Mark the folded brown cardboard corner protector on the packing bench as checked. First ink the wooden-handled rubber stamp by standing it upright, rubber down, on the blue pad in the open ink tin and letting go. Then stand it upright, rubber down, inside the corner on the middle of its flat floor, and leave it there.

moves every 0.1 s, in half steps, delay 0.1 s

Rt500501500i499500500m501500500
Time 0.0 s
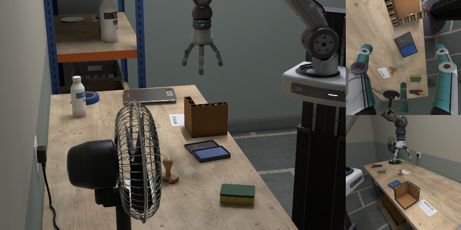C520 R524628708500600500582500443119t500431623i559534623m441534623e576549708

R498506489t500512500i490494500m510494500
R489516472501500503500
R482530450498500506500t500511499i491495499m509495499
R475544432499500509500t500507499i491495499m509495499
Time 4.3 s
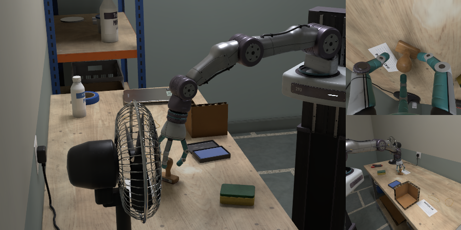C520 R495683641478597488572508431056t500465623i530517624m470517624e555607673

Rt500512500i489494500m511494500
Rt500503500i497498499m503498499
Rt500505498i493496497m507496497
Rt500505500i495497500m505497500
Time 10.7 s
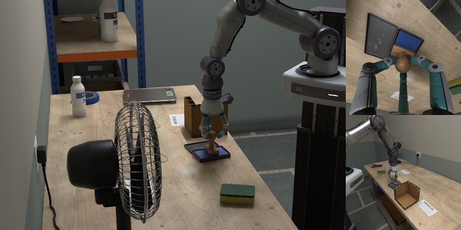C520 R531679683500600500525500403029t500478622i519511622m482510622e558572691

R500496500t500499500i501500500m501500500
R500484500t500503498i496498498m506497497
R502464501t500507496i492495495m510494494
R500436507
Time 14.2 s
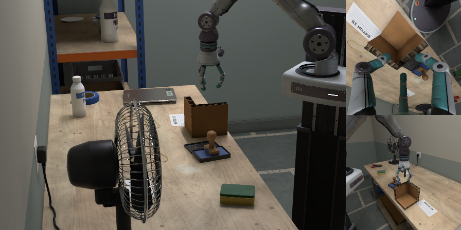C520 R531654731500600500547500412056t500464623i530517623m470517623e570556723

R500522388500466500500
R501524391500464500500
R502526392500464500500
R501526391500464500500
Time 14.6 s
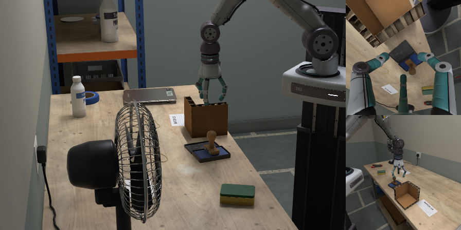C520 R531659709500600500567500426061t500463623i532519623m468519623e567557710

R500524393500466500500
R499522405500472500500
R500520422499478502500
R502514449499484502500
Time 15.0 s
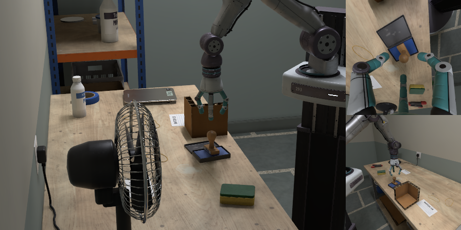C520 R531664688501600500582500442061t500463623i532519623m468519623e565561697

R500506474499490502500
R501502491500496500500
hold
hold
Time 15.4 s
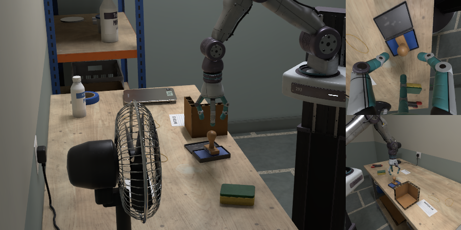C520 R531665682500600500585500448061t500463623i532519623m468519623e564563692

hold
hold
hold
R501498503
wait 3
R500514504
R498532506
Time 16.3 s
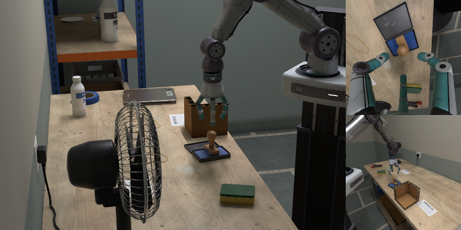C520 R531665683500600500585500448061t500463623i532519623m468519623e564563693

R498548506500502500500
R500554504
R501548503
R499538502
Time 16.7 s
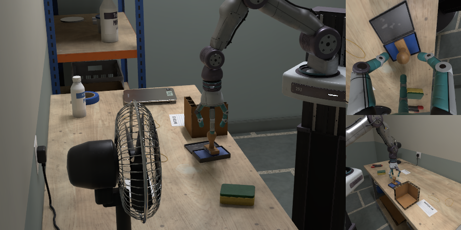C520 R531674684500600500585500447061t500463623i532519623m468519623e560568692

R499526502
R502514501
R502506501
hold
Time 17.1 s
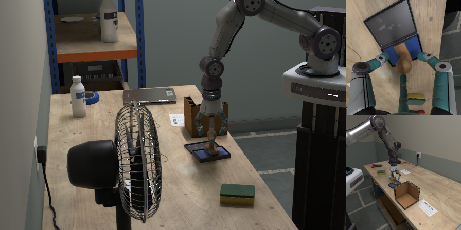C520 R530680684500600500585500447061t500463623i532519623m468519623e557573691

hold
hold
Rt500512500i490494500m510494500
hold
Rt500512500i490494500m510494500
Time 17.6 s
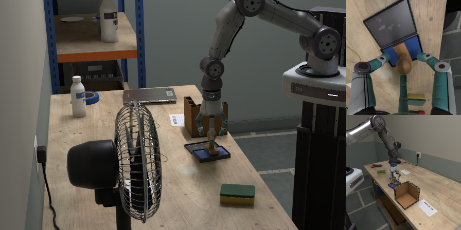C520 R530680684500600500585500447052t500468623i529517623m471517623e557573691

Rt500511500i489494500m510494500
Rt500502499i497498499m503498499
Rt500506498i492495497m508495497
Rt500501500i499499500m501499500
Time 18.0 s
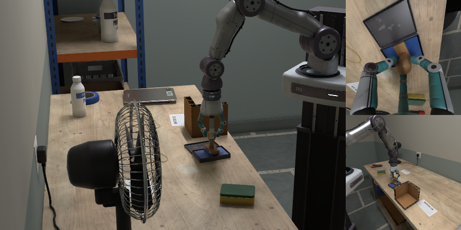C520 R530680684500600500585500447030t500478623i519511623m481511623e557573691

Rt500504500i495497499m505497499
Rt500507498i491495497m509495497
Rt500508497i490494495m510494495
R502490501i491495496m509495496
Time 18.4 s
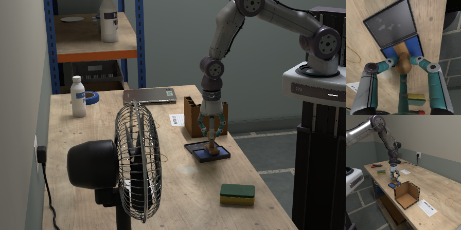C520 R530680684500600500585500447026t500480623i517510623m482510623e557573691

R502472501m509495496
R501448503
R499424509500502500500
R498430511500504500500t500505499i494497498
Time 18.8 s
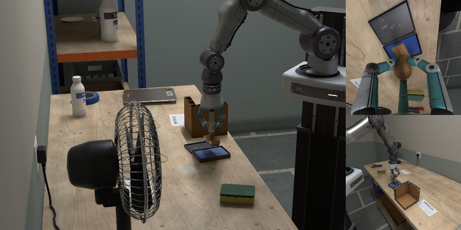C520 R530673684500600500585500447019t500483621i514508621m486508621e560569692

R500462507
hold
Rt500505498
hold
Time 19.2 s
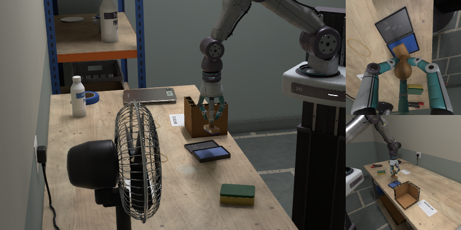C520 R530666685500600500584500445019t500484622i514508622m486508621e564563694

hold
R501460524500506500500
R501424550500512500500
R504418576500520500500
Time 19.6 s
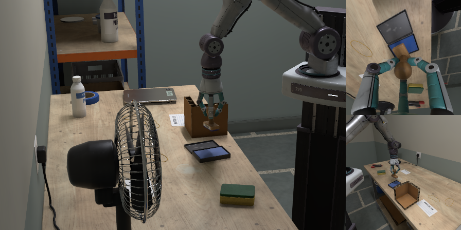C520 R530661688500600500582500443019t500484622i514508622m486508621e565561695

R505436593500526500500
R503458604500530500500
R502478608501532498500
R501492610501534498500
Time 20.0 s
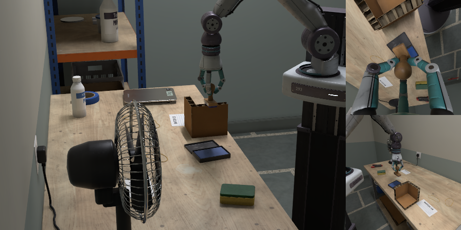C520 R531649707499600500570500429019t500484622i514508622m486508621e572553707

R500500612500534500500
R501502610500534500500
R499504606500532500500
R498506592500528500500
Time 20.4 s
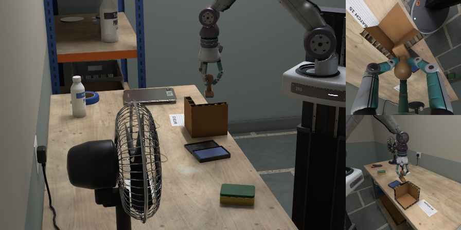C520 R531648730500600500551500414019t500484622i514508622m486508621e572553719

R499510573500522500500
R501514543
R501516517
R501510503502502501500
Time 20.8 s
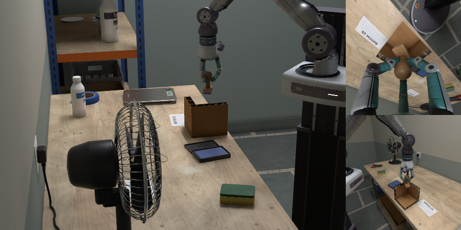C520 R531651743501600500540500408019t500484622i514508622m486508621e571556727

hold
hold
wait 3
R500500496
hold
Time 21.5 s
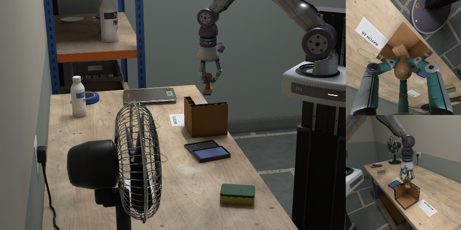C520 R531652743500600500539500408019t500484622i514508622m486508621e571557728

Rt500505497i494497497m505497498
R499498497
hold
R501502498
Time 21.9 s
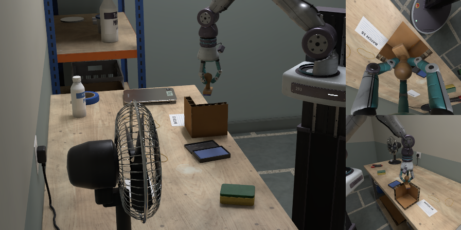C520 R531652743500600500539500408019t500484621i514508621m485508621e571557727

R501520498
R498542499
R498568496500498500500
R498588496
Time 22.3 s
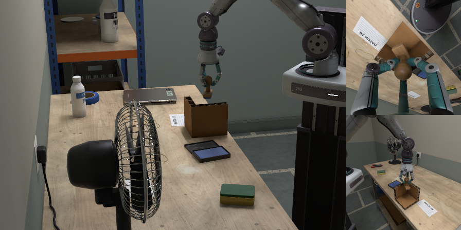C520 R531656743500600500539500408019t500484621i513508621m485508621e569559728

R498594496500500500500
R499586497
R501564498
R503542499
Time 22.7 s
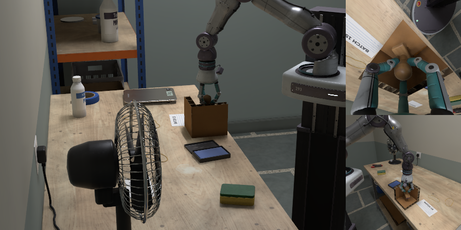C520 R530674742501600500540499408019t500484621i513508621m485508621e560570731

R503526499
R501516498i494498498
R501508498i494498498
Ri494498498
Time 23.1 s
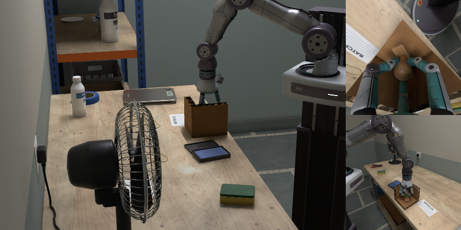C520 R530681742500600500540500408019t500484621i513508621m485508621e558575732

Ri494498497
Ri494498497
Rt500503499i495499498m504497499
Rt500501500i498500500m502499500
Rt500499500i501501500m499501500
Rt500497500i503502500m497502500
Rt500495500i505503500m496503500
Rt500491501i508505501m493504501
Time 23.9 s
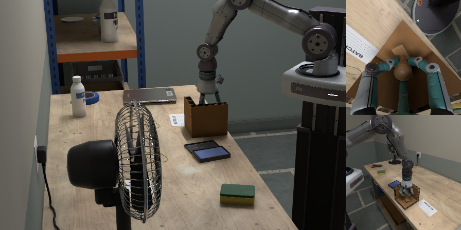C520 R530682742500600500540500408023t500482621i515509621m484510622e558575732

hold
Rt500494501i506503501m495503501
Rt500497501
hold
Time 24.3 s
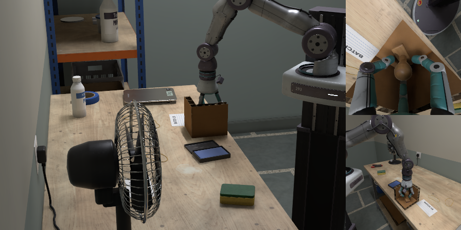C520 R530682742500600500540500408039t500474622i522513623m477513623e558575732

R501498498
R501484498
R499464497
R499440497
R498420499
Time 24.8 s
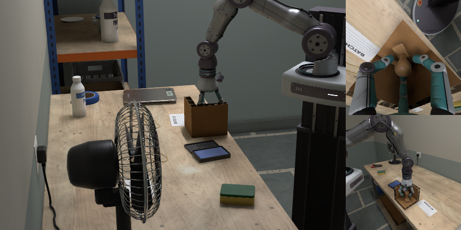C520 R530678742500600500540500408041t500473623i524514623m476514623e559573731

R499404497
R501398498
R501408498
R503426499
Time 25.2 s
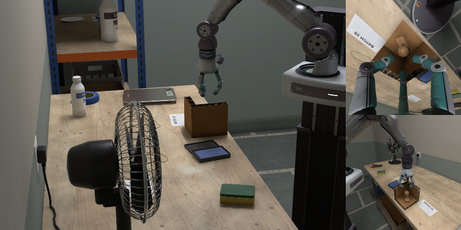C520 R530660742500600500540500408041t500473623i524514623m476514623e567561728

R501450498
R501472498
R501488498
hold
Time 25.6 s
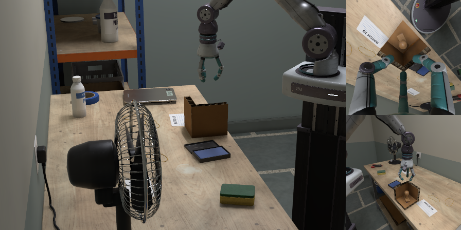C520 R530648742500600500540500408041t500473623i524514623m476514623e572555726

hold
hold
hold
hold
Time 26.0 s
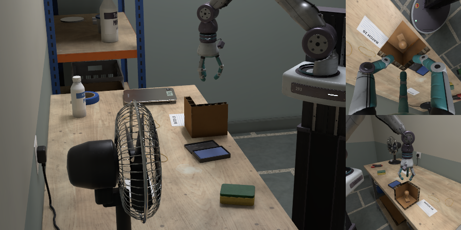C520 R531648742500600500540500408041t500473623i524514623m476514623e572555726

hold
hold
hold
hold
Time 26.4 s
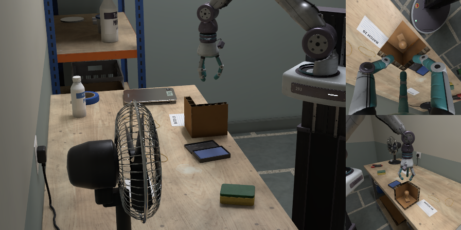C520 R531648742500600500540500408041t500473623i524514623m476514623e572555726

done
